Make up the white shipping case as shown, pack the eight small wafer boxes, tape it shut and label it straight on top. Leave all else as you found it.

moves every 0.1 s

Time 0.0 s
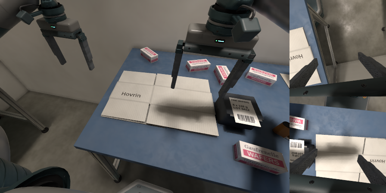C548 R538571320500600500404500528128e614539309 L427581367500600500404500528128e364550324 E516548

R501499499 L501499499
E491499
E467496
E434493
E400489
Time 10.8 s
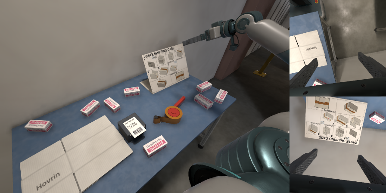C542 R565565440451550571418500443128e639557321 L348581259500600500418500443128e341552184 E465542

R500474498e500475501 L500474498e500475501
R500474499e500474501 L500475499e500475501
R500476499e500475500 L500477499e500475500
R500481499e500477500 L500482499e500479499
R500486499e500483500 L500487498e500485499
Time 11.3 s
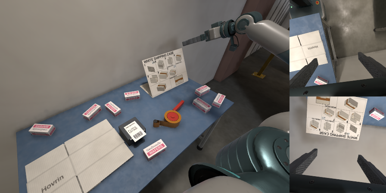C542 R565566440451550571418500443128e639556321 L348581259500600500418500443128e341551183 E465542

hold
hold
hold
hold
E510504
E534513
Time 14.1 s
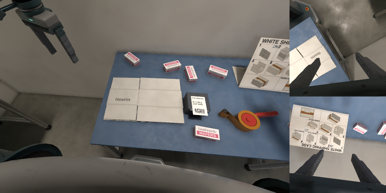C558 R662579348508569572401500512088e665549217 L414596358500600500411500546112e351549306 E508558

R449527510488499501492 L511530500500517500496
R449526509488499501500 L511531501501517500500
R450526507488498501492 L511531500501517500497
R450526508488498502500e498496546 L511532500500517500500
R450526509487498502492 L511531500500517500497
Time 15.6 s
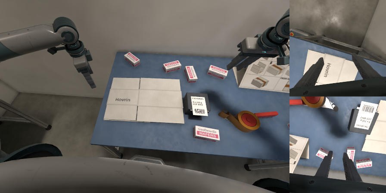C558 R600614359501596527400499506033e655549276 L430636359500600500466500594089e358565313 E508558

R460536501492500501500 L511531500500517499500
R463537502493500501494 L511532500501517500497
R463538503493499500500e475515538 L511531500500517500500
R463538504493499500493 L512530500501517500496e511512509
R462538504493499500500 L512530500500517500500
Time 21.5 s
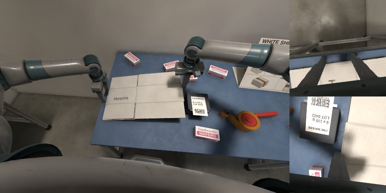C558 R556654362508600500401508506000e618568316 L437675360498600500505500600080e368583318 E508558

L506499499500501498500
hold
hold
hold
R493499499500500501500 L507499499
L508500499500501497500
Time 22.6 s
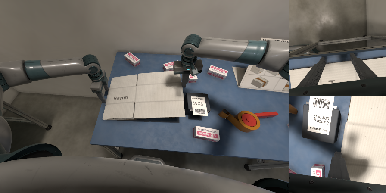C558 R555652363514599500401514506000e616567319 L437675360500600500505500600080e367583317 E508558

R490501498500499501500 L513501498500501496500
L510501498
R496500499500500501500 L507501498500500497500
hold
hold
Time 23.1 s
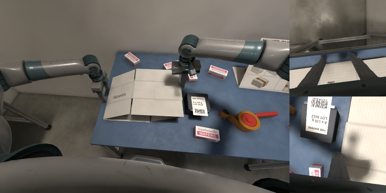C558 R553652362514599500401514505000e614567320 L438675360502600500505500600080e368583317 E508558

hold
R494492498500500500500 L506500498
R490483498500500499500 L504499498
R485476499500500497500 L504499498500501497500
R481473499500500497500e480483514 L503499498500501496500
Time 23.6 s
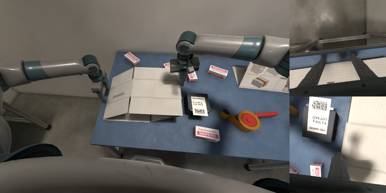C558 R550647362517599500402517505000e612565321 L438675360503600500505500600079e367583317 E508558

R477473500500500496500 L503498499500500496500
R475474500500500496500 L503498499500500495500
R472476501500500496500 L503498499500500494500
R471478501500500496500 L502498499500501492500
R470479501500500496500 L502498499499501491500
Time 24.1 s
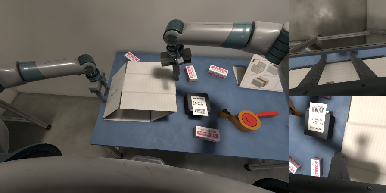C558 R541636363524597499403524505000e602557327 L438675360510600499505500600079e365582314 E508558

R469481500500500496500 L503498499499500491500
R468483500500500496500 L503498499500500490500
R467486500500500496500 L502498499500500490500
R466488500500500496500 L502498499500501487500
R466490500500500496500 L502497499499501485500
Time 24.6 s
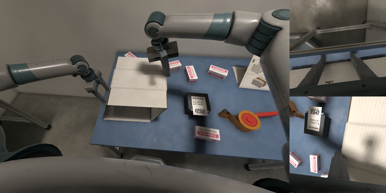C558 R529630364531595499405531505000e587553333 L438674360522597499505500600079e360582310 E508558

R465493500500500497500e458494509 L502497499499500484500e488497485
R465495500500500496500e456488508 L501497499499500483500
R465498500500500496500e452485507 L501497499499500483500
R467499500501500496500 L500497499499500484500
R476500499 L500498500500500489500
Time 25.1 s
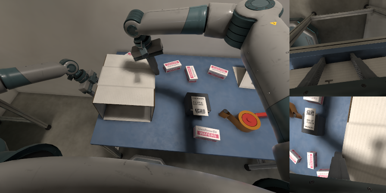C558 R514627364537593498407537505000e569548336 L439673359547588497506501600079e356581303 E508558

hold
L500499500
hold
L501499498500500500500
hold
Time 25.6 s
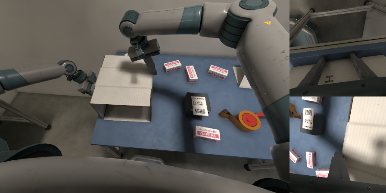C558 R512627364538593499407538505000e565548336 L438673360550587497505500600079e354582301 E508558

R502499499
R507498499
R513497498
R516497498
R516498498500500502500
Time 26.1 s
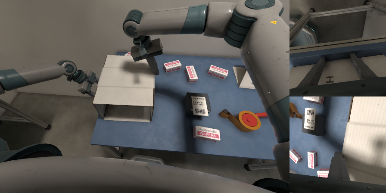C558 R516627364537593499407537505000e568548336 L439673359550587497505500600079e354582301 E508558

R516500498500500505500
R515501498500500509500e530500496
R516502498500500511500
R514501498500500510500
hold
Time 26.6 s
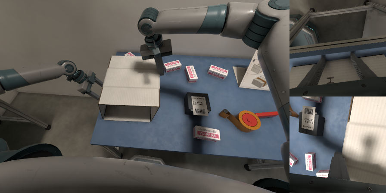C558 R521627364526597499404526505000e581548334 L438673359550587497505500600079e354582301 E508558

hold
R500499499
hold
hold
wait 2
R502499498
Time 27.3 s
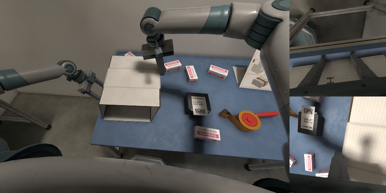C558 R522627364525597499403525505000e583548334 L438673359550587497505500600079e354582301 E508558

hold
R502499498
hold
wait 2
R491499499500500496500
R480499500500500492500
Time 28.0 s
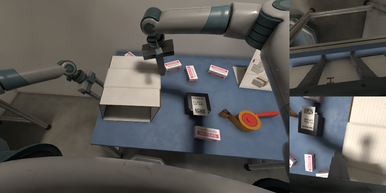C558 R522627364526597499404526505000e583548334 L438673360550587497505500600079e354582301 E508558

R468499501500500491500 L500499499500500498500
R463499502500500492500 L500499499500500496500
R461499502500500494500 L500499499499500491500
R462502501500500495500 L501498499499500486500
R462505501501500495500 L501498499499500482500
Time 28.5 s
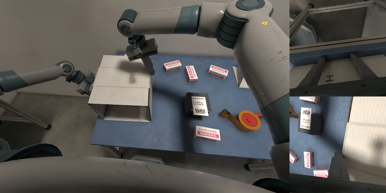C558 R508627365537593498407537505000e561549336 L438673359557582497505500600079e354583299 E508558

R463508501501500495500 L501498499499500481500
R465511501e450509496 L501498500499500481500e502512494
R467513501500500498500 L501498500499500482500
R469514501 L502498500499500482500
R471515500 L503498500499500482500
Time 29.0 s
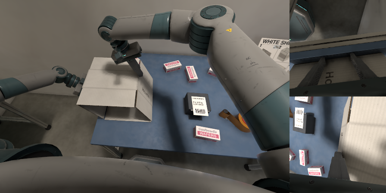C558 R493633365542591498409542505000e542553335 L439673360577563496505500600079e354588295 E508558

R473515500501500500500 L503498500499500483500
R476515499 L503498499499500484500
R483511498 L503498499
hold
L502498499500500499500
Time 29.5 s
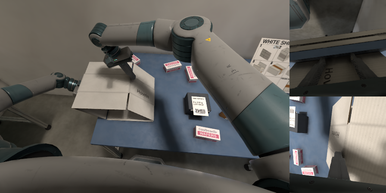C558 R484638366542591498409542505000e532558332 L439672360588547495506500600079e357596294 E508558

hold
hold
hold
hold
R508492499
R517485498
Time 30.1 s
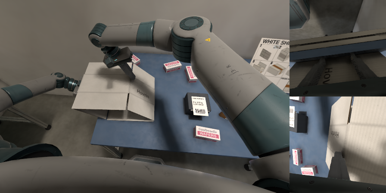C558 R484638365542591498409542505000e532558332 L439672360588547495505500600079e357596294 E508558

R525481499
R529481498
R531484498500500501500e531486506
R533486497500500501500
R536488497500500502500
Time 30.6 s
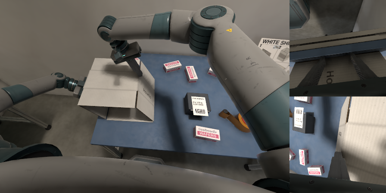C558 R495631365541591499409541505000e546552335 L439672360588547495506500600079e357596294 E508558

R538489497500500504500
R539491496500500505500
R540493496500500505500
R541496495500500505500
R541500495500501505500e548498496
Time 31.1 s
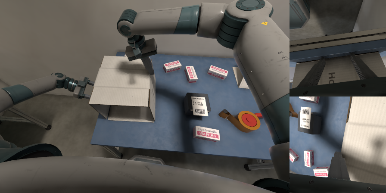C558 R510627365535594500406535505000e566549336 L439673360588547495506500600079e357596294 E508558

R540503496499501504500
R536506496499501504500
R526507497
hold
hold
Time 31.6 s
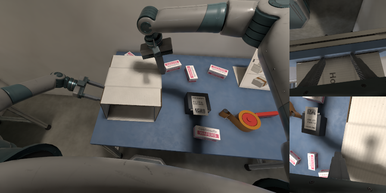C558 R522626364530595500405530505000e581547334 L439671360588547495506500600079e356596294 E508558

hold
hold
hold
R501503498
R501500498
R500498498
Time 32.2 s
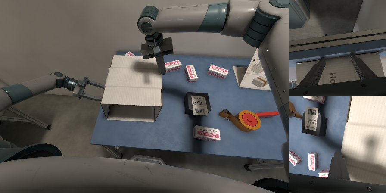C558 R523626364530595499405530505000e581546334 L439671360588547495506500600079e356596294 E508558

R501496498
R505496498
R510496498
R514497498
R515497498
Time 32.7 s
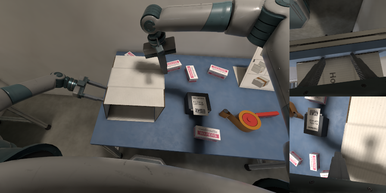C558 R526624363530595499405530505000e583546333 L439671360588547495506500600079e356595294 E508558

R516497498
R515497498
R511498498
hold
hold
